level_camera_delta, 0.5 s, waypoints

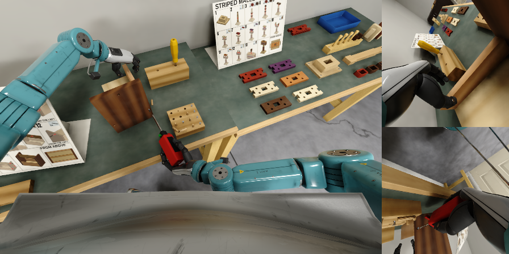R -72 553 217, -53 0 85, -60 71 -37, 36, tips 16 21 124, 22 71 125, 4 73 125. L -260 500 526, -14 96 23, -86 0 -51, 44, tips 15 -18 125, 21 -76 126, 4 -77 125. Base. Head 0 62. Camera 1409, 0 88 47, 100 0 0

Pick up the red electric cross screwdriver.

R500499500500500500485t503535488i498475491m500488497 L502528500500500500494t500496500i500504500m500502500 B500500500
